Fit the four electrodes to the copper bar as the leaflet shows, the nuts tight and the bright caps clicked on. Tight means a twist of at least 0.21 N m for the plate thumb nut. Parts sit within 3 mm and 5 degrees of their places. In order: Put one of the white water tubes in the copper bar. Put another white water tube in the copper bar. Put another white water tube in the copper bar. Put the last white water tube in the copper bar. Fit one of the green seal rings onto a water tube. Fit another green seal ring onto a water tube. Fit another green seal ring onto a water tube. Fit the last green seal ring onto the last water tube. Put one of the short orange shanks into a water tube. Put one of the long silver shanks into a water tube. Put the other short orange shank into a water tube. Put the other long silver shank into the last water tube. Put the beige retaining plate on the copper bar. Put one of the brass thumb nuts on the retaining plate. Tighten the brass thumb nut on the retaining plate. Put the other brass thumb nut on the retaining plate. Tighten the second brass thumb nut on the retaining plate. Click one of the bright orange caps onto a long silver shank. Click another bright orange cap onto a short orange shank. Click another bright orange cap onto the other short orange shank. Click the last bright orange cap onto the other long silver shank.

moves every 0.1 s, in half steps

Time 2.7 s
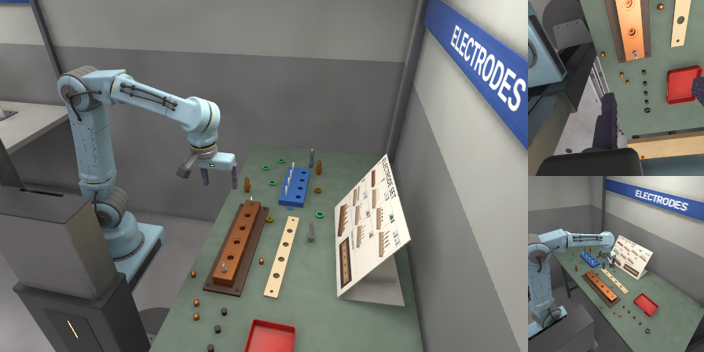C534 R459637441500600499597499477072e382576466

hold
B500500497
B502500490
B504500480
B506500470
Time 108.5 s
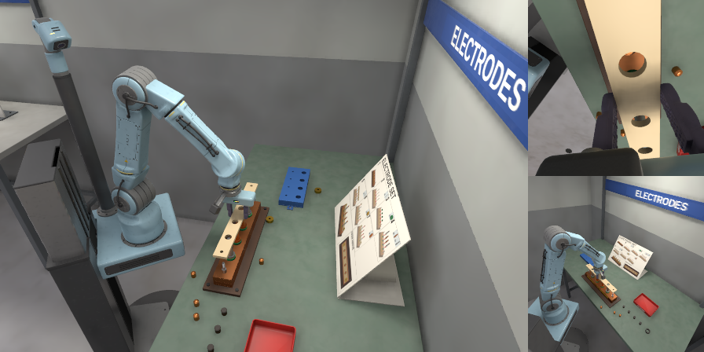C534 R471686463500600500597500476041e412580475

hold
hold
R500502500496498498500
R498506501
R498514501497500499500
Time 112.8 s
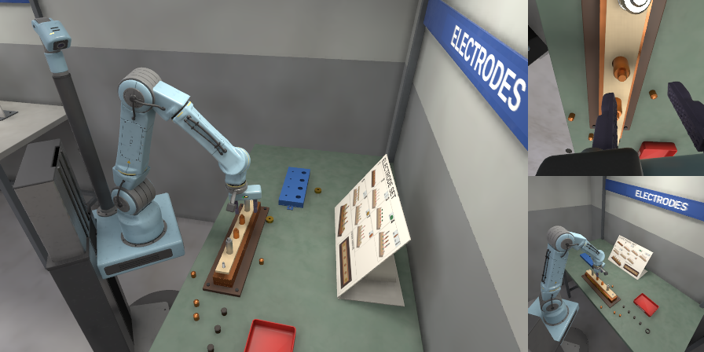C534 R476687468502600499600499508050e416581474

R575506556501416502500
R575528556500416500500
R571556554500418500500
R562580548500424500500
R545594535500440500500
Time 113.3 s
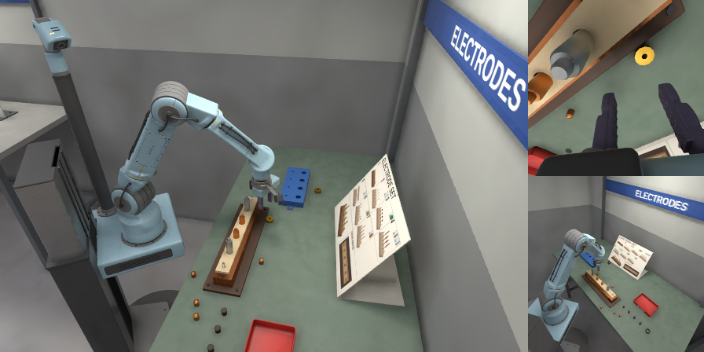C534 R498697484500600499559500581041e438592471

R526592521502458499500
R512570511502476499500
R505546504500488500500
R501520502
R499506498
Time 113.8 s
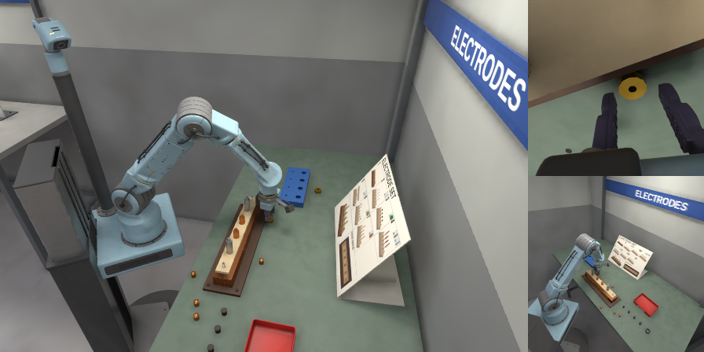C534 R501713488500600499539501592041e450601470

R499500498
hold
R500502500
R500510500
R500520500
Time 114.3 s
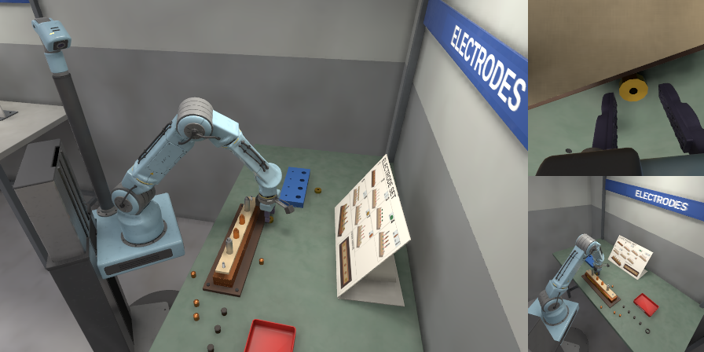C534 R501714488500600499540500592041e450601470

R498524501
R499522503502500499460
R502512506
R502506503500500500500
R502502503
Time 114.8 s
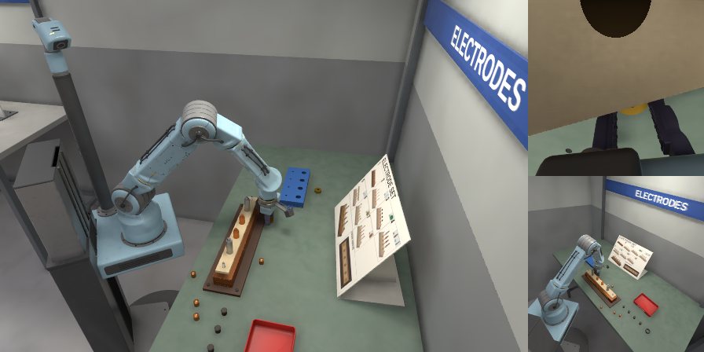C534 R501718488501600500540500592029e453604470

hold
hold
hold
R500484500
R497462502
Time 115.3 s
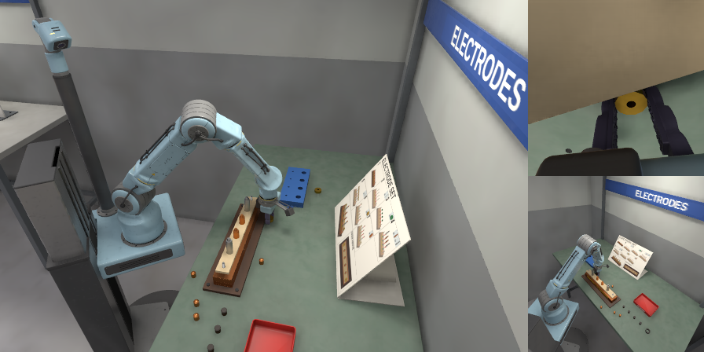C534 R502716489501600500540500592028e452603470

R488432508
R480412513500502500500
R464408521498504501500
R450420530
R442446539498504501500
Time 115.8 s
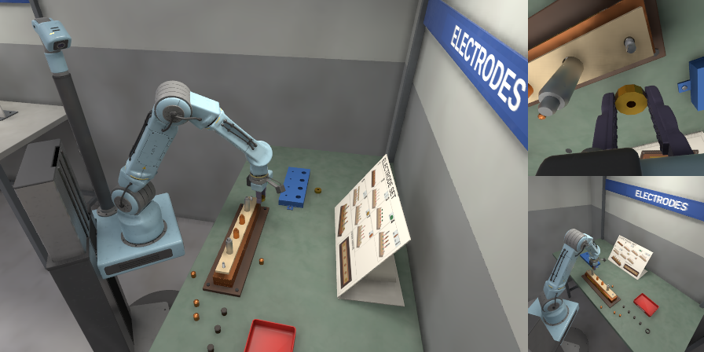C534 R492694494501600499541501591028e436591473

R440470540
R458496528
R480514513500502500500
R493514504
hold
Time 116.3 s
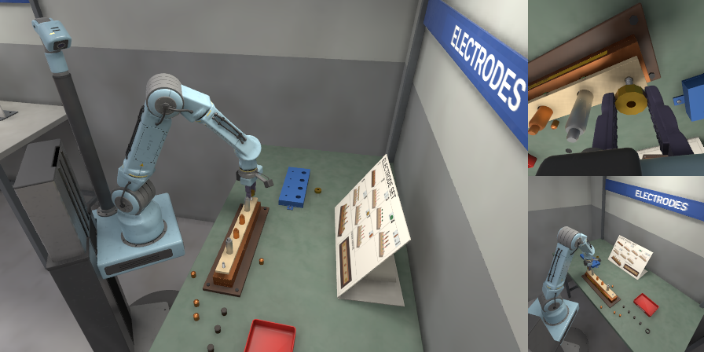C534 R484694500501600499543501590028e430587477

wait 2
R500502500
R500504500499500503500
R503506501
R503508501
R500510500
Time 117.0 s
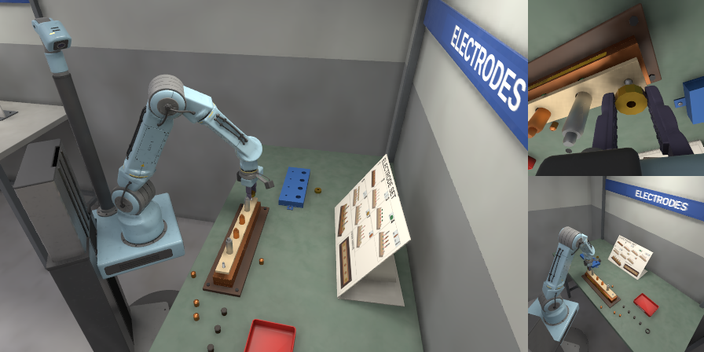C534 R485695500499600498543502590028e431587477

R500512500
R500512500
R500510500
R499510498
hold
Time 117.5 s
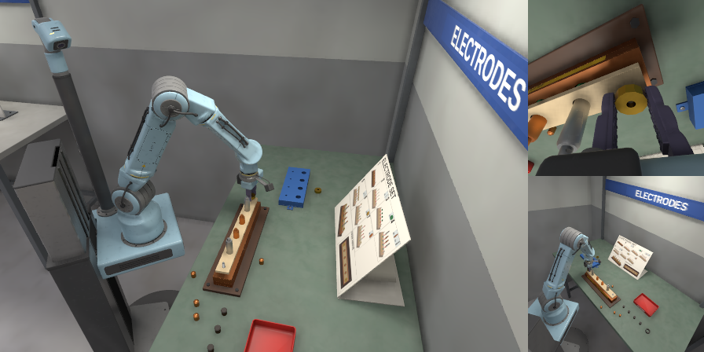C534 R485698500499600498543502590028e433588477

hold
R495502503502548499500
R490502507502596496500
R491502508501610497500
R493502512500610500500
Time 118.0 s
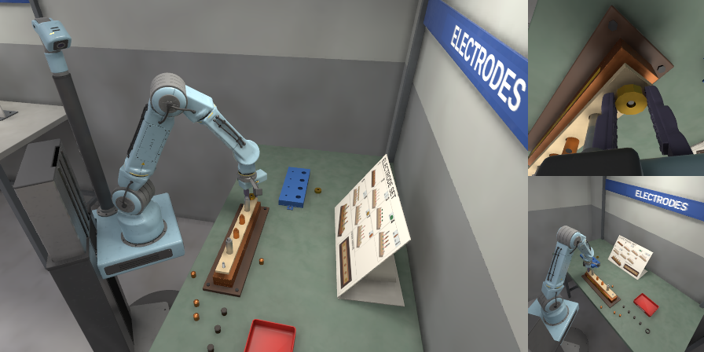C534 R483699501501600500585499553028e431587482

R496502512500612500500
R499502513500612500500
R502502513500612500500
R504502514500614500500
R508502512500614500500
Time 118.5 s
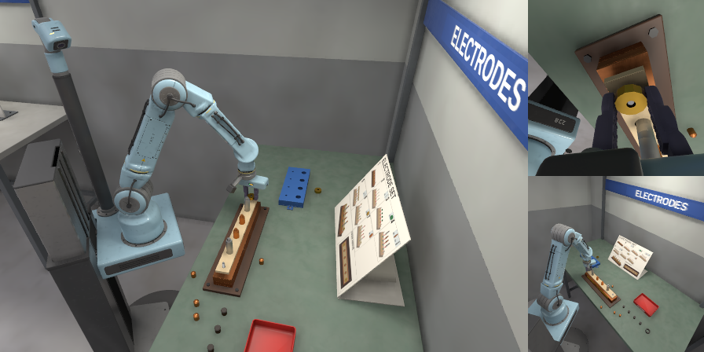C534 R483699505501600500588499452028e430587491

R509502511500614500500
R512502507500614500500
R513502506500616500500
R516502502500618500500
R515502497500618500500
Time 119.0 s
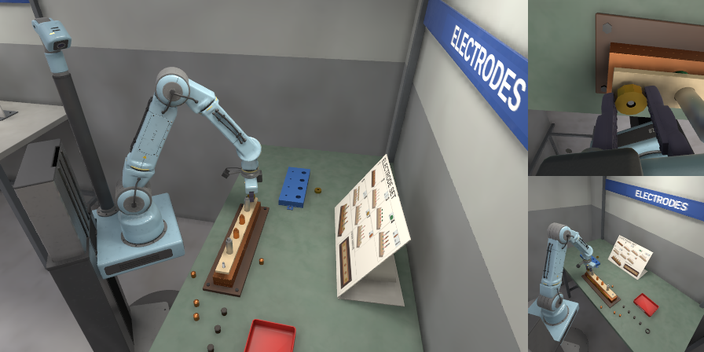C534 R486699506501600500509500400028e430588499

R514502496500616500500
R513502491500618500500
R512502490500618500500
R508502487500618500500
R506502484500620500500
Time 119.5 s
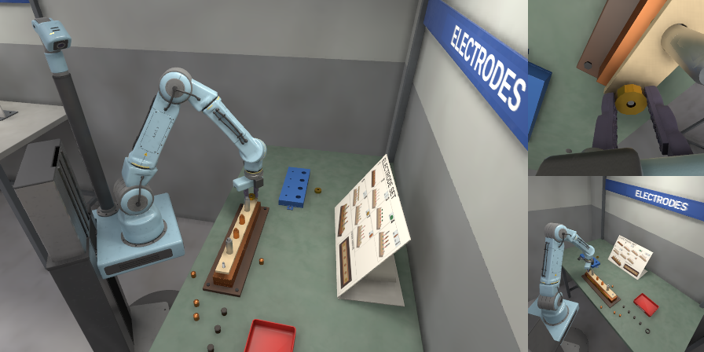C534 R489699504501600500409500458028e431590508

R503502483500620500500
R499502484500618500500e499512546
R497502485500616500500e498514547
R493502486498618501500
R490502488498618501500
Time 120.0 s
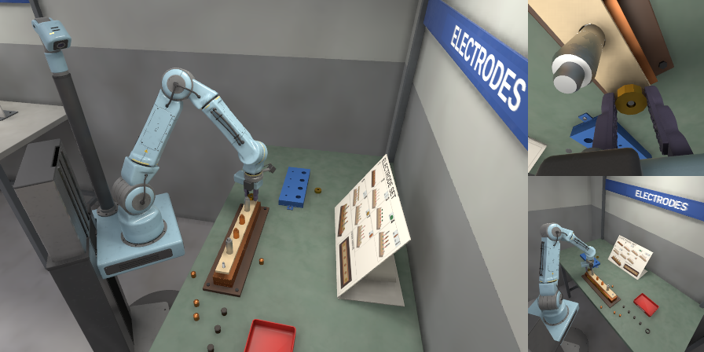C534 R489699501501600500423501564028e430593519

R492502491500590500510
R496502493500544500509
R505502497498484501500
R511500502500426500500
R513500508500392500500
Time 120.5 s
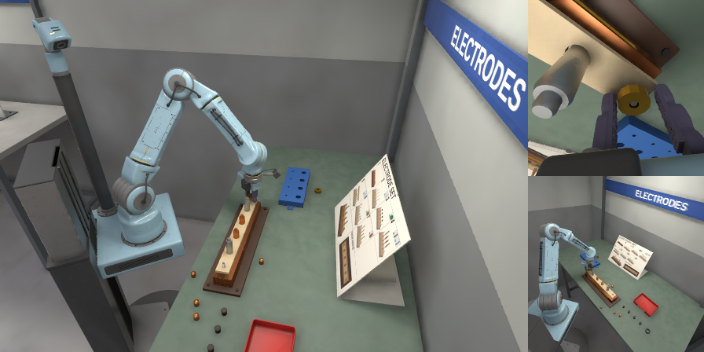C534 R488699499500600499442501581037e431594521

R510500512500384500500
R508500519500382500500
R502498518500382500500
R499498517500382500500
R495500518500384500500
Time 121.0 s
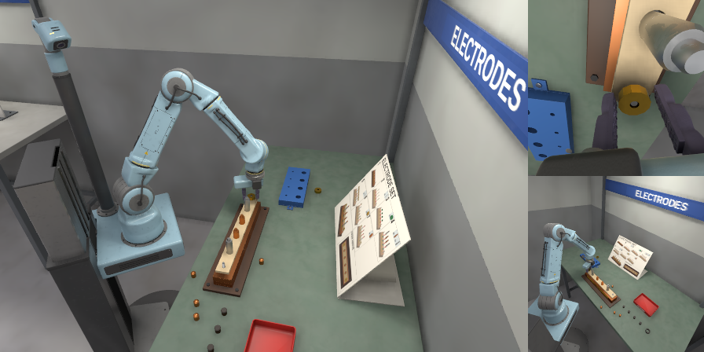C534 R490699504501600499404500473037e432591511

R491500515500384500500
R487500513500382500500
R485500510500384500500
R484500505500386500500
R483500504500382500500
